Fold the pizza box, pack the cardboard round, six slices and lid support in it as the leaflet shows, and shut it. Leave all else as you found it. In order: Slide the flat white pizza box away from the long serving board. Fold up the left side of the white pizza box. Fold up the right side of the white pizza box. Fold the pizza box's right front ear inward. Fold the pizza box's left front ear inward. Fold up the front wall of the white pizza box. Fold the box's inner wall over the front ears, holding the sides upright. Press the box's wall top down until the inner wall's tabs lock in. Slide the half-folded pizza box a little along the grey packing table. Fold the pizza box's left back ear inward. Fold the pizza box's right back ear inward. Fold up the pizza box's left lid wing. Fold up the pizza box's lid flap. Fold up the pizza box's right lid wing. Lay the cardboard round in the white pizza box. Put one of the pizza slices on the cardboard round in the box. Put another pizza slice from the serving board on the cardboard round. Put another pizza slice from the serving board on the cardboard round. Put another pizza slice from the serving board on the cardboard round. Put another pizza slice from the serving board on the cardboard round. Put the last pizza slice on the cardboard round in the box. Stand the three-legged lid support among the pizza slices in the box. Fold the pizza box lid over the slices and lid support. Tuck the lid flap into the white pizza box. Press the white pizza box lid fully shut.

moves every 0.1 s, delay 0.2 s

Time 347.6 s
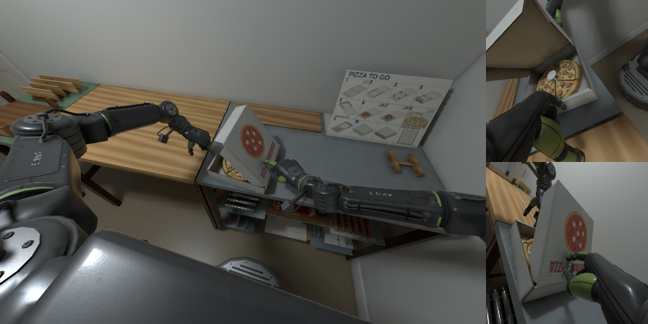C553 R534633334480592534453460579000t532578594i531616618m505540564r490537559l478537555e617565268 L459640363495600500400495508057t515502625i516403625m506456574r490460566l479461560e403562308 E517553

R499495514501493500500i500501500 Li500495499
R500497505i499499501 Li500495499
Ri499498501 Li500497499
Ri499498501
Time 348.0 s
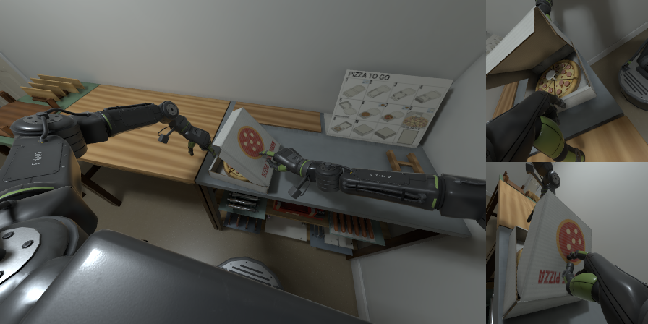C553 R533631342475591532444459572000t532578594i532618617m505540564r490537559l478537555e615563270 L459640363495600500401495508058t515502625i516400625m506456574r490460566l479461560e403562308 E517553

R501500499i499497502 Li500498499
Ri498495502 Li499498499
Rt500499501i497493504 Li499498499
Rt500490511i496493503m500501501 Li499498499
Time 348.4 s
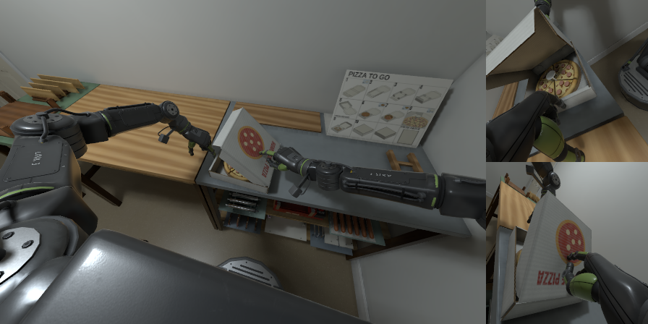C553 R533631342475591533444459572000t532578594i530616619m505540564r490537559l478537555e615563270 L459640363495600500401495509058t515502625i516402625m506456574r490460566l479461560e403562308 E517553

Rt496467527i492493504m500501504r500501501l500501500 Li499499499
Rt490432531i490493503m501501505l501501501
Rt487424519m501502508r500502504l501501503 Li500499500
Rt486441504m501503507r500501504
